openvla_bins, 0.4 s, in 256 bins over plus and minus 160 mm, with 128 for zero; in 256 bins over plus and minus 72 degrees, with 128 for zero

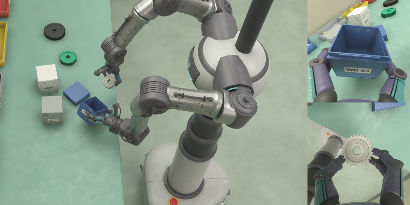R -142 -81 1621, -12 48 87, -65 -69 30, 36, tips 0 -26 96, 8 25 97, -8 19 96. L -191 32 1580, -81 -36 47, 57 -28 77, 60, tips 0 36 96, 8 -36 97, -8 -36 97. Camera 1415, 12 -55 -82

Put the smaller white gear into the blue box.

122 153 97 138 136 126 66 128 128 128 128 128 128 128 128 128 135 119 126 105 109 138 139 128 128 128 128 128 128 128 128 128
